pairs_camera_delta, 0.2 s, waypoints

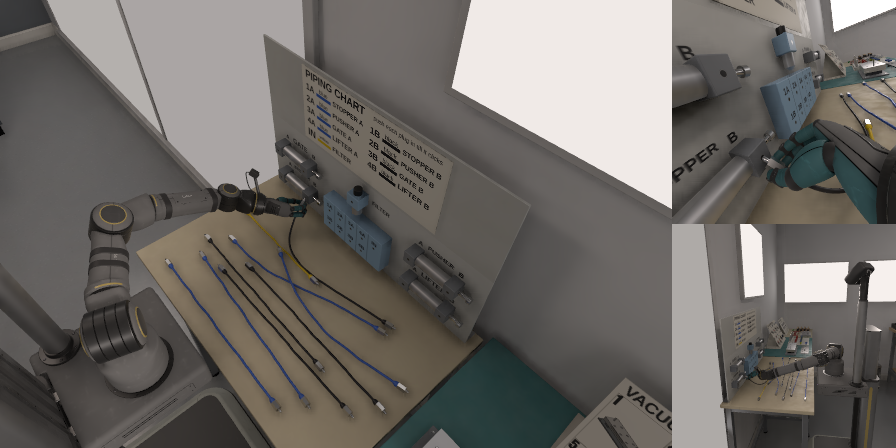R -104 -59 1355, 61 -17 77, 72 53 -45, 12, tips 13 27 105, 18 51 106, 3 52 106. Base. Camera 1058, 1 -66 -75

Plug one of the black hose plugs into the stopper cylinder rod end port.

position x=+0 y=+0 z=+0 grip=-12 thumb thumb_x=+0 thumb_y=+2 thumb_z=+0 index index_x=+0 index_y=-4 index_z=+0 middle middle_x=+0 middle_y=-1 middle_z=+0 | base forward=+0 left=+0 turn_left=+0.0
